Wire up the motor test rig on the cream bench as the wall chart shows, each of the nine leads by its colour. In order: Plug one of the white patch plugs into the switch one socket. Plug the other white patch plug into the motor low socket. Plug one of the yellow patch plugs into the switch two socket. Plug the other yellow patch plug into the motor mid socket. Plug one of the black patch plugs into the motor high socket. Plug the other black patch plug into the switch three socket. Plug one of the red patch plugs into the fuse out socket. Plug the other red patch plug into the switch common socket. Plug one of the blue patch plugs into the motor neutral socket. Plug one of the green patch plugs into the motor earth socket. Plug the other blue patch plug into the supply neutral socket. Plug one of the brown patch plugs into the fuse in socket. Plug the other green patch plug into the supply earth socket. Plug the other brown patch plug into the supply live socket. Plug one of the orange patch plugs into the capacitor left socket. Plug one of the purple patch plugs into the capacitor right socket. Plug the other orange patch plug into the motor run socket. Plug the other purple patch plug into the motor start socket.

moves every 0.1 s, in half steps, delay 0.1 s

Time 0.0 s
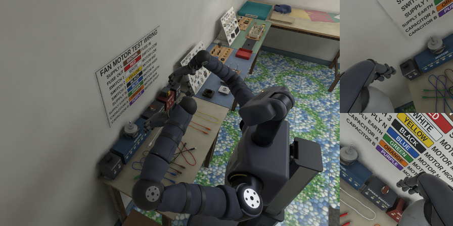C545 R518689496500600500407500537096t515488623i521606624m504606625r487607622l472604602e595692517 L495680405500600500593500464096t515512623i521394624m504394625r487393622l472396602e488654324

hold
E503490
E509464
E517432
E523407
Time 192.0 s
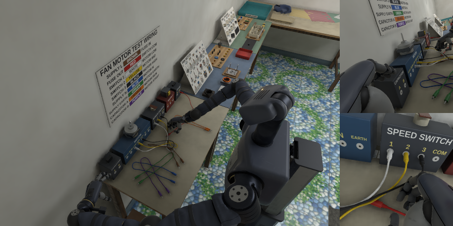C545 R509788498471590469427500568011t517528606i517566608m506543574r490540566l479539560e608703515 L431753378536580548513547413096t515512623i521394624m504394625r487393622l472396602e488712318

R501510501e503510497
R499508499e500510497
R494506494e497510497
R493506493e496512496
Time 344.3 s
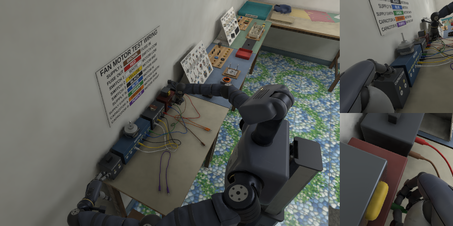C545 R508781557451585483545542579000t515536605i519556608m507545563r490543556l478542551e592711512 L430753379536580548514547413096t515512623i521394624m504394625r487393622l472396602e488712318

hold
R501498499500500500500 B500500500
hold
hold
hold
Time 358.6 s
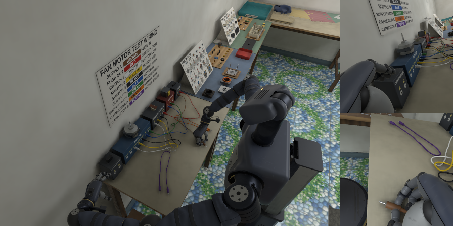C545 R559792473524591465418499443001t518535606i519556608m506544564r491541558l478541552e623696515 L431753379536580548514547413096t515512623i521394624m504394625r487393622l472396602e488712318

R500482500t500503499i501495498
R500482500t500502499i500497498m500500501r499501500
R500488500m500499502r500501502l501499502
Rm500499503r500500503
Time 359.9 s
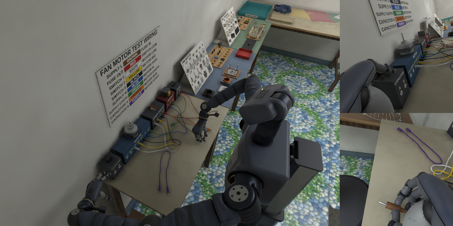C545 R559785477529591469428499431001t517534606i518556608m506543567r490542559l479541554e623695515 L431753379536580548514547413096t515512623i521394624m504394625r487393622l472396602e488712318

R492476527501466499500m500500501r500500501l500500501
R494478528500464500500
R494480528500464500500
R491484528501466499500
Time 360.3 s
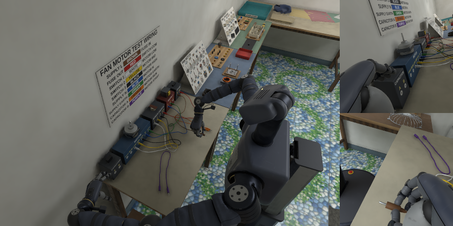C545 R558779484536591478449500414001t517534606i518556608m506543567r490542560l479541554e617697516 L431753379536580548514547413096t515512623i521394624m504394625r487393622l472396602e488712318

R492488530501466499500m500501500r500500499
R494490528500464500500
R494492528500464500500
R494494531501466499500
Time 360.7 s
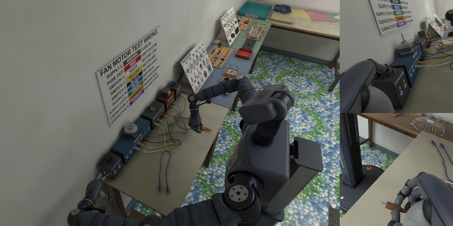C545 R556776491540591489473500404001t517534606i518556608m506544567r490542560l479541554e610699516 L431753379536580548514547413096t515512623i521394624m504394625r487393622l472396602e488712318

R495494532501466499500
R495494532501466499500
R494494531503466500500
R494494531503464500500
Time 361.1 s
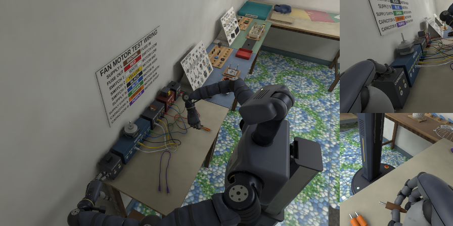C545 R555775498542591500499500400001t517534606i518556608m506544567r490542560l479541554e602701516 L431753379536580548514547413096t515512623i521394624m504394625r487393622l472396602e488712318

R495494532503464500500
R495494532503466500500
R495496532504466499500
R494496531503466500500
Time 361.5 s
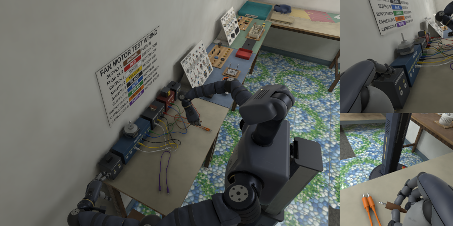C545 R554774506540591512525502403001t517534606i518556608m506544567r490542560l479541554e596702515 L431753379536580548514547413096t515512623i521394624m504394625r487393622l472396602e488712318

R494496531503466500500
R494498531503464500500
R494498531504464502500r500500501e480490500
R492498530504466502500
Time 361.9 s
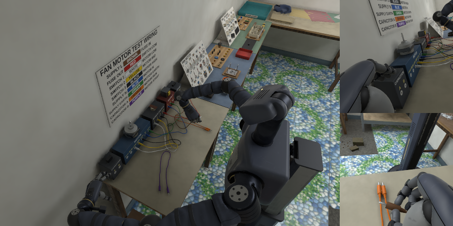C545 R552773513535591524550504413001t517534606i518556608m506544567r490542560l479541554e591702514 L431753379536580548514547413096t515512623i521394624m504394625r487393622l472396602e488712318

R491498531503466503500
R491500531501466501500
R491500531503466500500
R491498531503466503500
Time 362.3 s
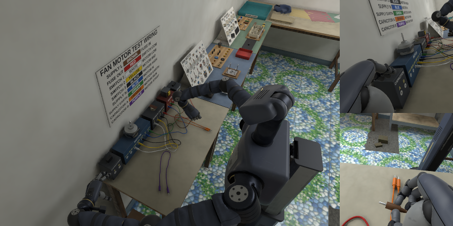C545 R550773520526591534571506429001t517534606i518556608m506544567r490542561l479541555e588700514 L431753379536580548514547413096t515512623i521394624m504394625r487393622l472396602e488712318

R491498528503464503500
R491500528503464503500
R489500529503466503500
R489498529501466504500
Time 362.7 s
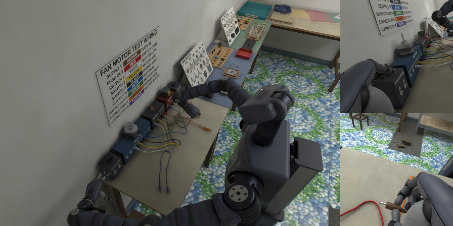C545 R547773527514590541587509451001t517534606i518556608m506544567r490542561l479541555e588699514 L431753379536580548514547413096t515512623i521394624m504394625r487393622l472396602e488712318

R489500529503466506500
R489500529503466506500
R489500529503466506500
R489500529501466507500
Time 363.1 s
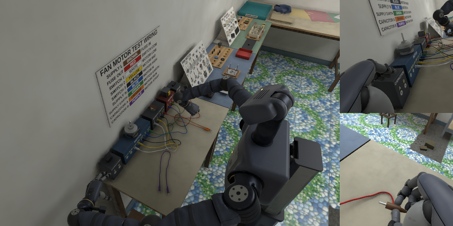C545 R544773534500590544596513475001t517534606i518556608m506544567r490542561l479541555e590698515 L431753379536580548514547413096t515512623i521394624m504394625r487393622l472396602e488712318

R489502529501466507500
R488502528501466507500
R488502528500466508500
R488504528500468508500
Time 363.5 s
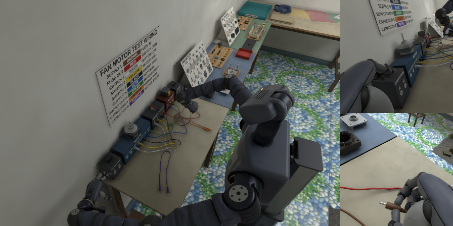C545 R541773541484589542598518501001t517534606i518556608m506544567r490542561l479541555e594696516 L431753379536580548514547413096t515512623i521394624m504394625r487393622l472396602e488712318

R488504528498468507500
R485504528498466507500
R485502528498466507500
R485502528498466507500t501502499
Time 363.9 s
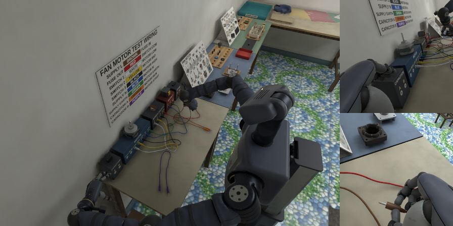C545 R537774547469588535594523525001t517534606i519556608m506544567r490542561l479541555e599695517 L431753379536580548514547413096t515512623i521394624m504394625r487393622l472396602e488712318

R484502527497466508500i501497499r500500499
R482504528497466508500
R481506526498466507500m500500499
R480506525497466506500
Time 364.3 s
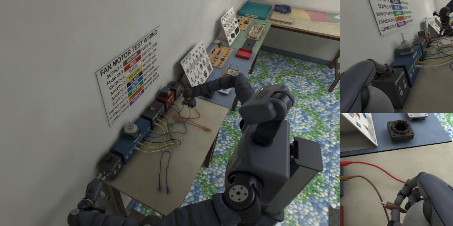C545 R533775552456587523583529548001t518534606i519556608m506544567r490542560l479541554e604694517 L431753379536580548514547413096t515512623i521394624m504394625r487393622l472396602e488712318

R477510525494466506500t500503499i500496498l500500499
R477512525494466506500t500504498m500500499r500500499
R475514524494466506500i500495497m500500498r500501498l500501498
R474516525494468506500i501495497r500501498
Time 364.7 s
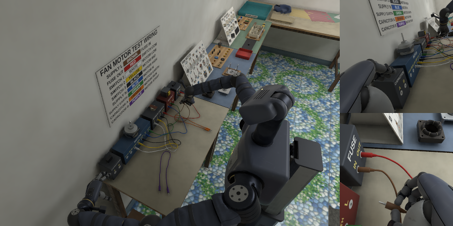C545 R527777557448585508567534566001t518534606i519556608m506544566r490541560l478541554e605694517 L431753379536580548514547413096t515512623i521394624m504394625r487393622l472396602e488712318

R477516525494470506500t500505497m500501498r500501498l500501498
R480512519496474504500m500501498r500501498e486502500
R484506515498480504500i501494497e486500500
R489504508500486503500t501504499i501495498
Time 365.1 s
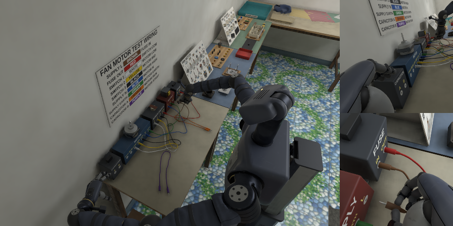C545 R522781562446583492549539578001t518535606i519556608m506545564r490543557l478542552e602695517 L431753379536580548514547413096t515512623i521394624m504394625r487393622l472396602e488712318

R496504504499492501500t500502499i500497499m500500501
Rm500499502r500499502l501499502
Ri501496498m500499503
Rm500499503r500499503
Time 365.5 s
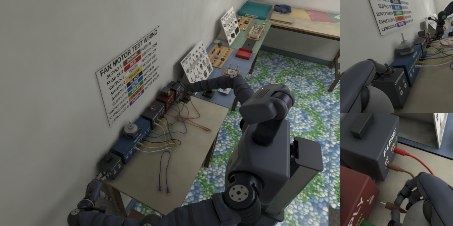C545 R520781563445583487542541581001t518534606i518556608m506545564r490543557l478542552e601696517 L431753379536580548514547413096t515512623i521394624m504394625r487393622l472396602e488712319

Rl500499501
R496498501499500496500
R489496503496500490500
R489496503495500491500
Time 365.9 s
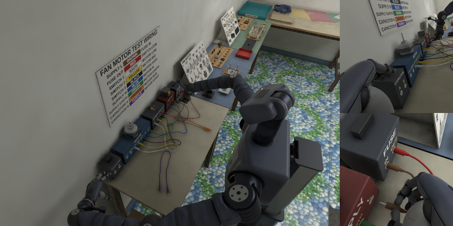C545 R520781563446583487543541581000t518534606i519556608m506544567r490542560l479540554e600696517 L431753379536580548514547413096t515512623i521394624m504394625r487393622l472396602e488712319

hold
hold
hold
hold
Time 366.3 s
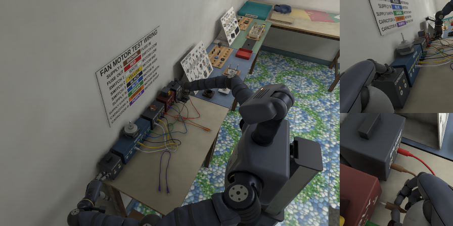C545 R519781563449585485544541580000t518534606i519556608m506544567r490542560l478540554e597696516 L431753379536580548514547413096t515512623i521394624m504394625r487393622l472396602e488712319

hold
R499502501
R497504503
R497504503
